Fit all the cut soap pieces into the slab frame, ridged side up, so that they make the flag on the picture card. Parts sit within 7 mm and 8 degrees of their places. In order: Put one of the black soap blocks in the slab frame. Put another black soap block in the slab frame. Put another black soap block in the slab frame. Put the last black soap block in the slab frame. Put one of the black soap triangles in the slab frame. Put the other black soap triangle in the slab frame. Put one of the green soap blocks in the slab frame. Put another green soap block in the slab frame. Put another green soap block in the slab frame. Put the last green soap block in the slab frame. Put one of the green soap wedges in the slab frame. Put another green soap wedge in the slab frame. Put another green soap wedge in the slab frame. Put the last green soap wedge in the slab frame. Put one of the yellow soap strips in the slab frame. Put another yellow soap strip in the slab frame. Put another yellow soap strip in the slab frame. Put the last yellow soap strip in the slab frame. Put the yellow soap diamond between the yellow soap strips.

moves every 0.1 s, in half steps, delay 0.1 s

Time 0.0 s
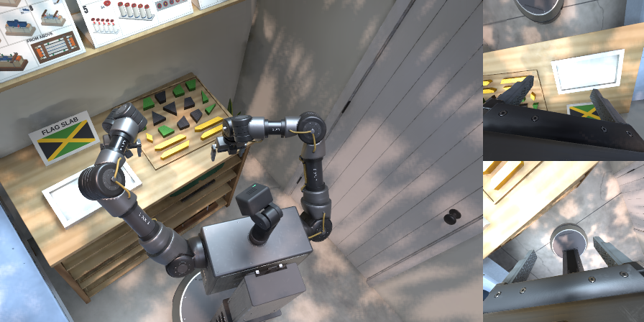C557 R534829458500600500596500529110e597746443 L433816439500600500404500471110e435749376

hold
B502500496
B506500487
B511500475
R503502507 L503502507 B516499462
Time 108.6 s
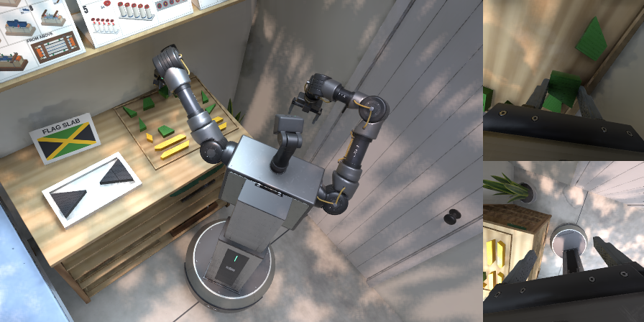C557 R623829522500600500593500464110e663746472 L456874573500600500418500557054e464769518

L438500405500472500500
L441500401498472500500e446488421
L443500402498472500500
L445498400500470502500
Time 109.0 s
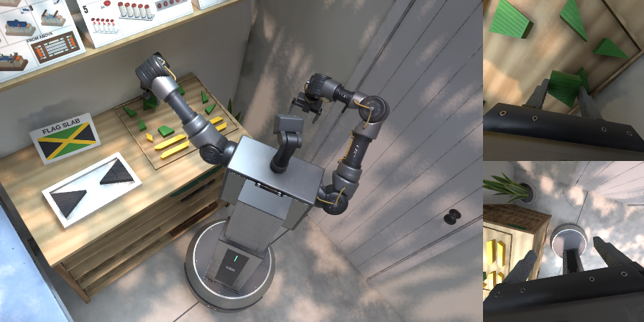C557 R622829522500600500593500464110e663746472 L444874556500600500409500542054e455767506

L447498398500470500500e468484420
L448498397498470500500
L450498397498472500500
L454498395500472502500
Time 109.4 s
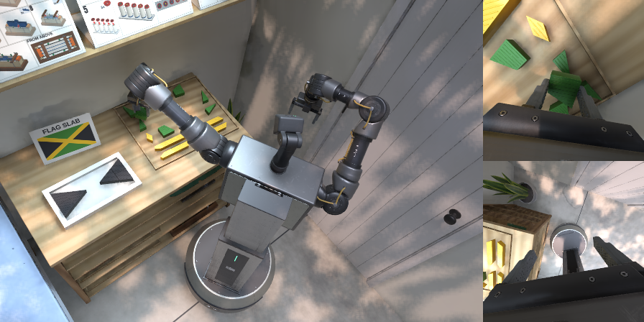C557 R623829522500600500593500464110e663746472 L433874536500600500403500522054e447764489

L456498394500472502500
L460498392500472500500e497480429
L461498389498470500500
L463500389498470500500
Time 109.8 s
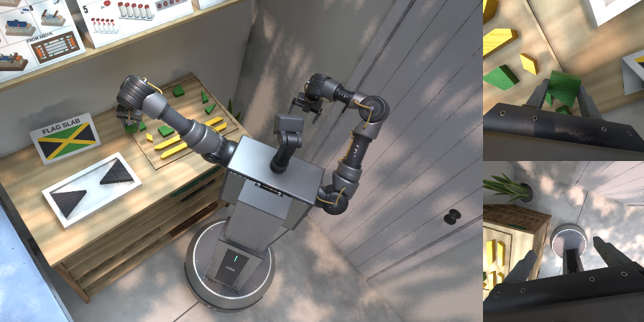C557 R623829522500600500593500464110e663746472 L423874511500600500400500500054e445760470

L467500389500470500500
L469498388500472500500
L469498388500472500500
L471498388498472500500
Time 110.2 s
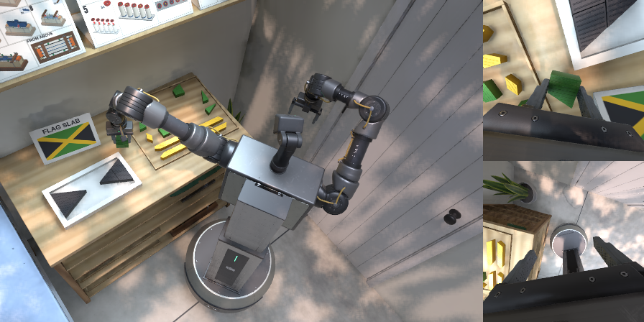C557 R622829522500600500593500464110e663746472 L416874489500600500402500479054e445758454

L475498391498472500500
L477500389500470500500
L481500390500470500500
L484498386498472502500e519496442
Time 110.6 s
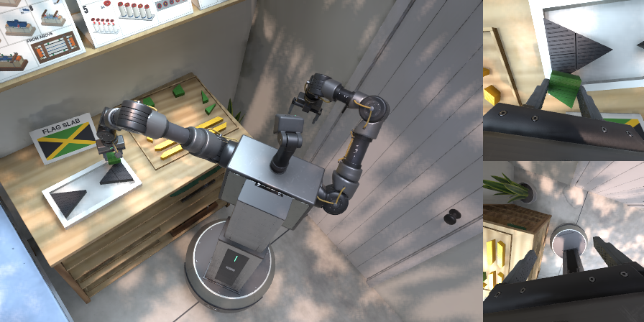C557 R623829522500600500593500464110e663746472 L412874469500600500408501462054e447758443

L488500387498472502500e521486473
L491504389500472500500e515482496
L495510402500474500500e508488501
L499512417500478500500e501500494
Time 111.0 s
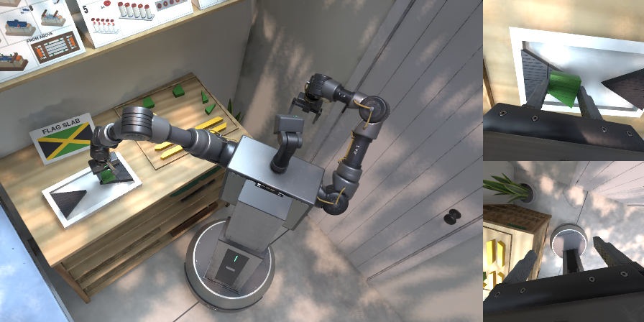C557 R623829522500600500593500464110e663746472 L409875447500600500417500444054e450756436

L502512438500484500500
L503508456500490500500e499504492
L504504476
L501500492498498502500
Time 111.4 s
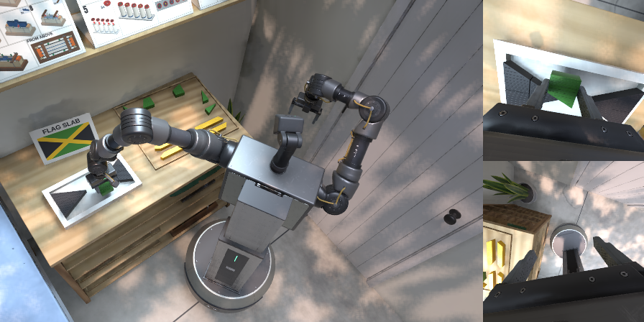C557 R622829522500600500593500464110e663746472 L409877435500600500423501436054e450756434

hold
L500500502500500500500
hold
hold
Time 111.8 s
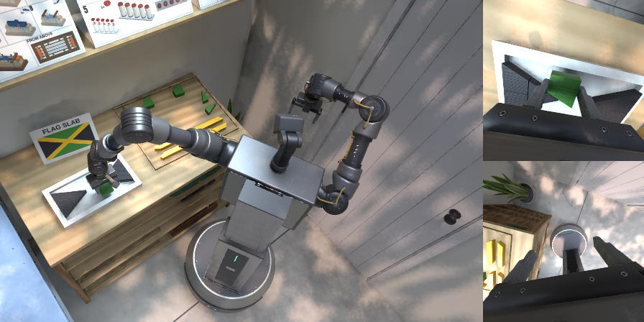C557 R623829522500600500593500464110e663746472 L409878435500600500423500436054e450756434

L500504498e497502508
L500508498
L500516498e488508514
L500522498
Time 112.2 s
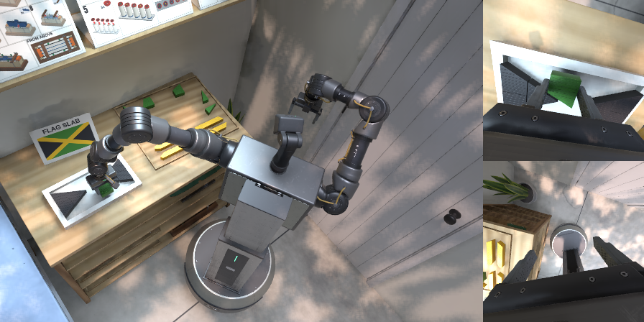C557 R623829522500600500593500464110e663746472 L409879434500600500423500436054e450757435

L500526498
L500528498
L500522498
L500516498
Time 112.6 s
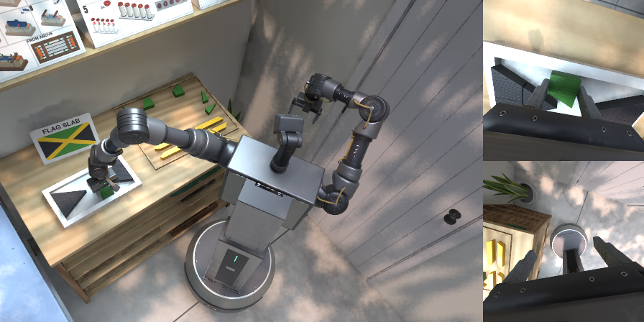C557 R622829522500600500593500464110e663746472 L409885434500600500423500436054e446761436

L501508496
L501504494
hold
L501498496
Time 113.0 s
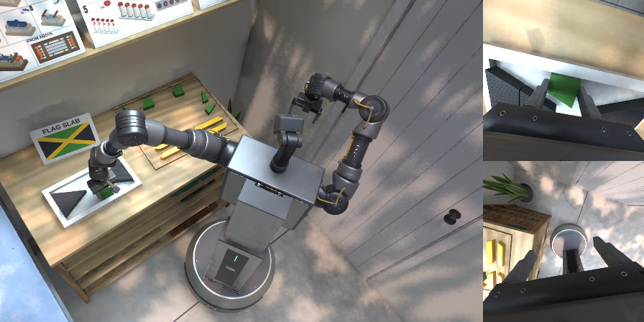C557 R623829522500600500593500464110e663746472 L409886433500600500423500436054e446762435

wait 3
L501500496500500500514
L501500496500500500510
hold
hold
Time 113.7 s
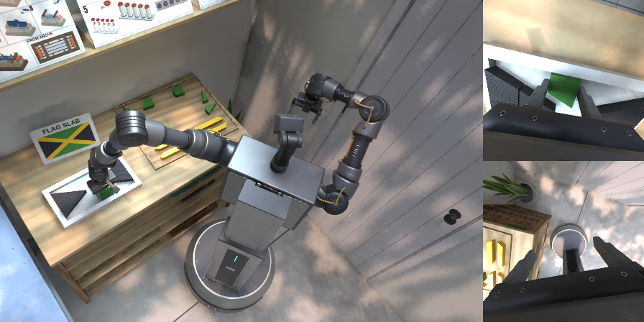C557 R623829522500600500593500464110e663746472 L409886433500600500423500436060e446762434

hold
hold
L502494502e502494512
L502484502
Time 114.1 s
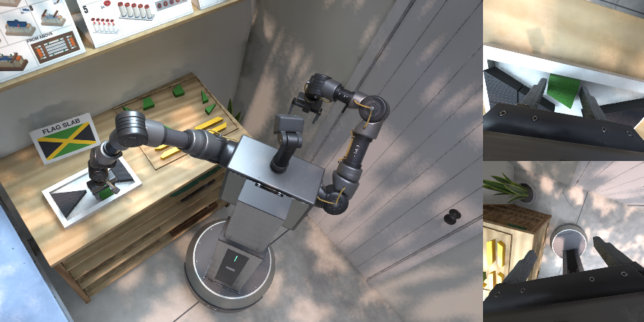C557 R622829522500600500593500464110e663746472 L409886433500600500423500436064e446762434

L500470500
L500458500
L500462498
hold
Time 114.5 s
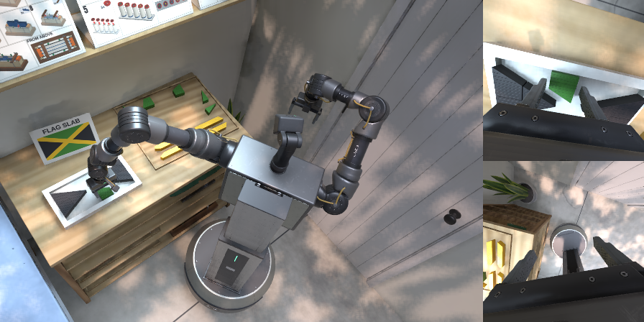C557 R622829522500600500593500464110e663746472 L409880433500600500423500436064e449757437

hold
hold
hold
hold
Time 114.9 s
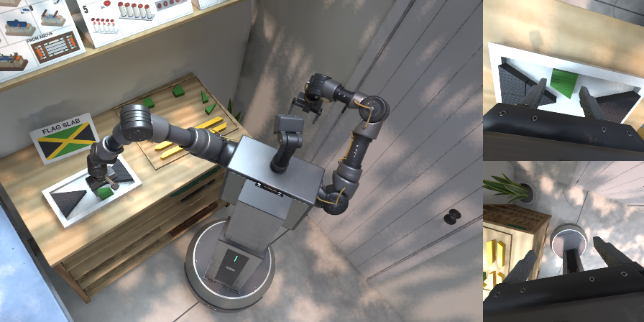C557 R622829522500600500593500464110e663746472 L409878433500600500423500436064e449757437

L500494514500504500500
L499492530500508500500
L498494550500512500500
L498496566500516500500
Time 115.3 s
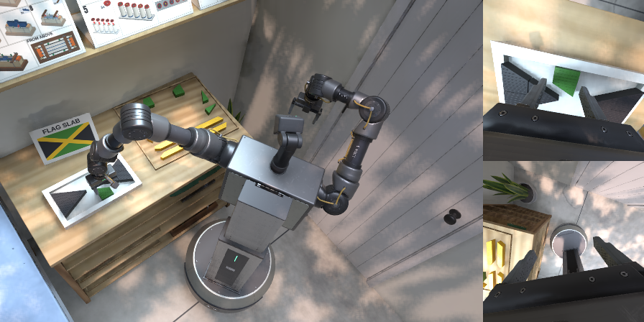C557 R623829522500600500593500464110e663746472 L409878436500600500422500438064e450756439

L500498587500520500500
L502498602500524500504
L507500608500526500500
L509500607500526500500
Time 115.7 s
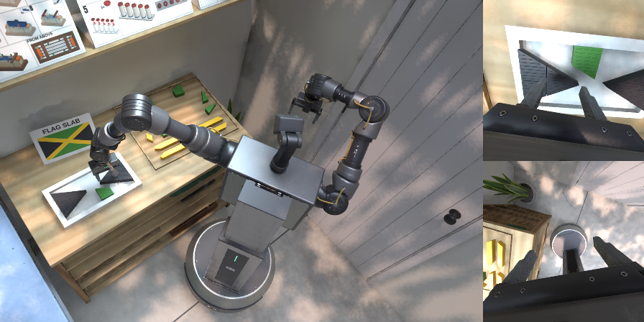C557 R623829522500600500593500464110e663746472 L409877455500600500413500451064e448755452

L513500607500526500497
L515498608500526500500
L522500607502526500500
L524500605502526500500e504500561
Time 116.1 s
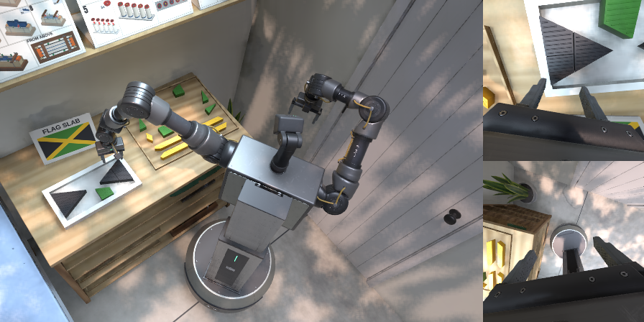C557 R623829522500600500593500464110e663746472 L412877477500600499405500468065e448755464

L526500605500526500500
L528500604500526500500
L530500604500526500500
L532498604502526498505
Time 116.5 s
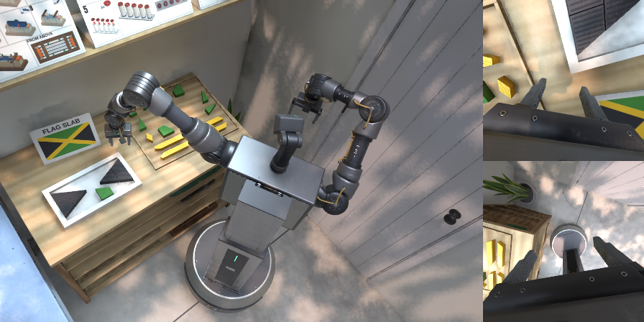C557 R623829522500600500593500464110e663746472 L417877496500600499401499484065e449755474

L532498602502526498500
L534498603502526500500e513510561
L537500601500526500497
L540498604500526500500
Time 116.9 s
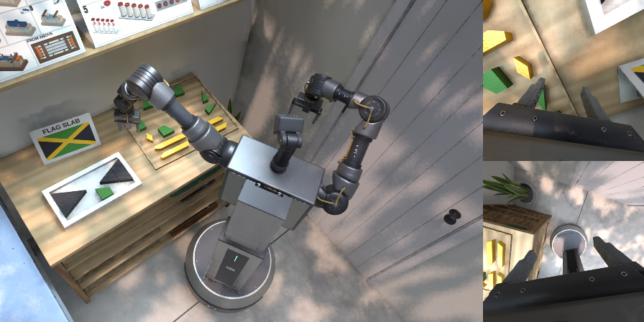C557 R622829522500600500593500464110e663746472 L424877517500600500400500502070e451757485

L543500600500526500500
L545500598502526500500e523516562
L545500596502526500500
L547498597500526500500
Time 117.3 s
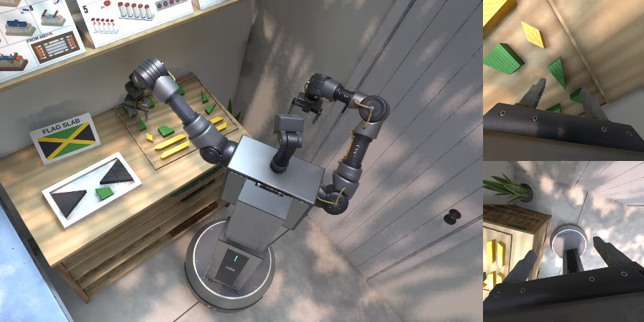C557 R622829522500600500593500464110e663746472 L434877540500600500403500523067e457760501

L551500597500526500500
L554500594500526500500e540516565
L558498592502526500500
L563498591502526500500
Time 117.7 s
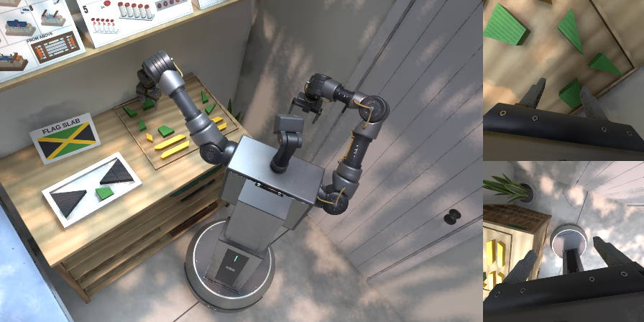C557 R622829522500600500593500464110e663746472 L444877559500600499409500540067e465764515

L565498587502526498500
L565500585500526498500e555518559
L568504584500526500500
L572508580502526500500e548528552
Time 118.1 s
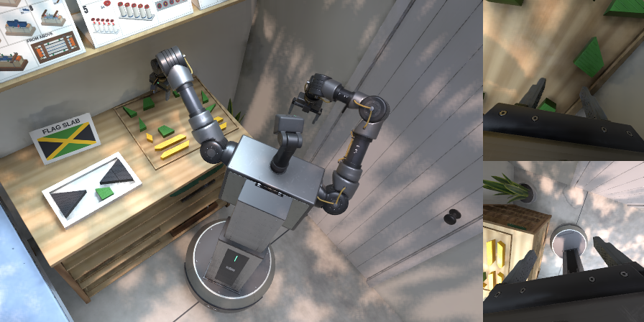C557 R623829522500600500593500464110e663746472 L456877575500600499416500555067e473767524

L566512567502522500500e530532539
L554514555502520500500
L542514539500514500500e520526525
L532510527500510498500
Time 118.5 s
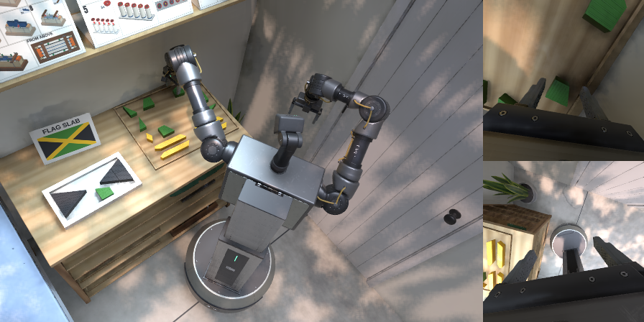C557 R623829522500600500593500464110e663746472 L469879589499600500426500568067e481773533

L518506515
hold
hold
hold
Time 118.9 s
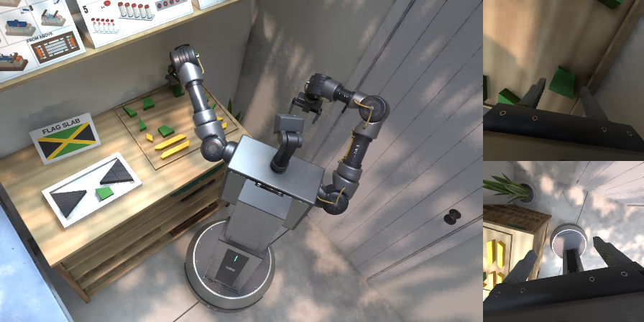C557 R623829522500600500593500464110e663746472 L474881593500600500429500571067e483776536

hold
L500508500
L502516498
L502526498
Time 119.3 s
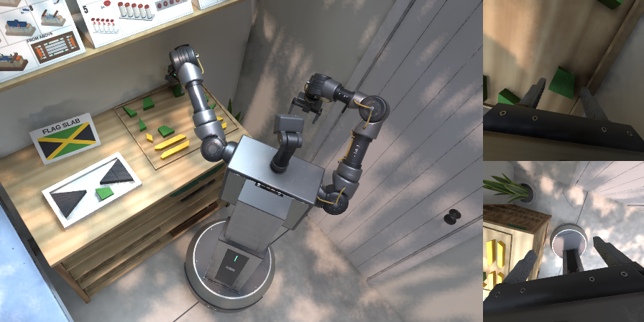C557 R623829522500600500593500464110e663746472 L474881593500600500429500571067e483776536

L502528500
L500526502
L500518500
L500510500
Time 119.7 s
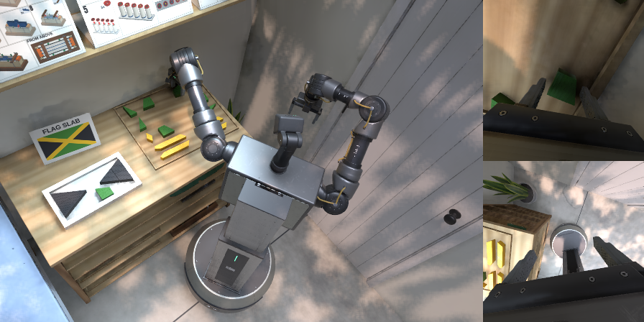C557 R623829522500600500593500464110e663746472 L474887593500600500429501571067e483780537

hold
hold
hold
L500500500500500500496
